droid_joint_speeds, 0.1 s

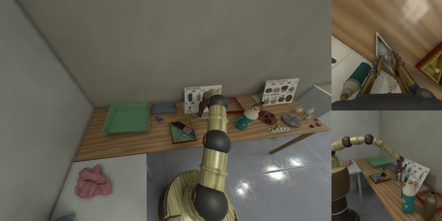R joints 30 66 7 56 0 51 -66, 714 -385 830, 0 0 -100, -59 81 0, 27. Torso joints 290. Base. Camera 58 167 1780, 64 -15 -75, -23 -97 0

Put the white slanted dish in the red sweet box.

[0.00, -0.02, 0.02, 0.03, 0.00, -0.03, 0.00, 0.80, 0.000, 0.000, 0.000, 0.00]
